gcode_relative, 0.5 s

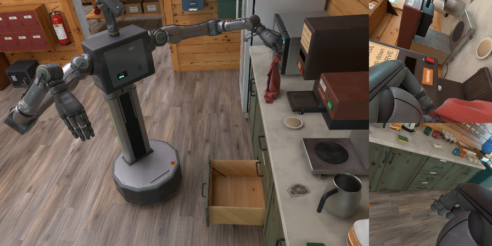R 568 -450 1261, 0 0 -100, 100 0 0, 114, tips 18 -13 147, 25 124 148, 5 125 149, -15 125 145, -33 123 122. L 670 744 1181, 40 46 -79, -89 40 -22, 0, tips 15 -45 149, 20 -61 149, 7 -53 75, -12 -51 66, -26 -50 61. Camera 1554 -623 1947, -64 44 -63, 63 77 -10

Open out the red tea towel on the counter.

T2 G91 G1 X-1.0 Y8.5 Z-8.3 A0.7 B0.0 C2.5 S0.0
